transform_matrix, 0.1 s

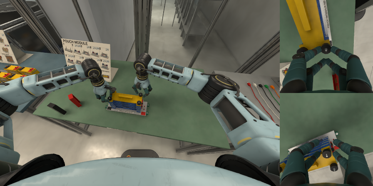R 479 -12 139, 0 0 -100, -53 -85 0, 33, tips 19 -25 131, 19 25 131, -19 25 131, -19 -24 131. L 439 208 136, 0 0 -100, -94 35 0, 17, tips 20 16 129, 19 -17 130, -19 -5 130, -19 4 131. Base. Head 0 54. Camera 127 2 622, 58 0 -81, 0 -100 0
right matrix: 0.849 -0.528 0.000 0.479 -0.528 -0.849 -0.003 -0.012 0.002 0.003 -1.000 0.139; gripper: 0.033; thumb: 0.019 -0.025 0.131; index: 0.019 0.025 0.131; middle: -0.019 0.025 0.131; ring: -0.019 -0.024 0.131
left matrix: -0.347 -0.938 -0.002 0.439 -0.938 0.347 0.002 0.208 -0.001 0.002 -1.000 0.136; gripper: 0.017; thumb: 0.020 0.016 0.129; index: 0.019 -0.017 0.130; middle: -0.019 -0.005 0.130; ring: -0.019 0.004 0.131
base: 0.000 0.000 0.000
head: 0.002 0.950

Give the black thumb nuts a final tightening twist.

right thumb: 0.019 -0.024 0.131; index: 0.019 0.024 0.131
left matrix: -0.505 -0.863 -0.002 0.442 -0.863 0.505 0.001 0.206 0.000 0.003 -1.000 0.137; gripper: 0.002; thumb: 0.018 -0.010 0.115; index: 0.019 0.023 0.103; middle: -0.019 0.031 0.099; ring: -0.019 -0.034 0.098
